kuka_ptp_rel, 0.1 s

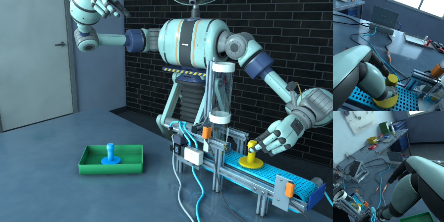R joints 89 24 -47 93 -92 71 -114, 541 44 481, -27 74 -62, 94 34 0, 40, tips 15 9 125, 15 84 125, 6 43 74, -10 40 66. L joints -4 49 31 96 87 -67 21, 496 491 144, 25 -72 -65, -94 -33 0, 9, tips 16 -29 124, 16 -62 126, 7 -45 62, -10 -43 56. Torso joints 430. Camera 1216 749 467, -76 -58 -30, -62 79 2

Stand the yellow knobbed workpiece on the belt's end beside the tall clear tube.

L: PTP_REL {A1 -0.08, A2 -0.17, A3 -0.08, A4 -0.01, A5 -0.08, A6 0.14, A7 -0.15}
L: GRIP(0.0)
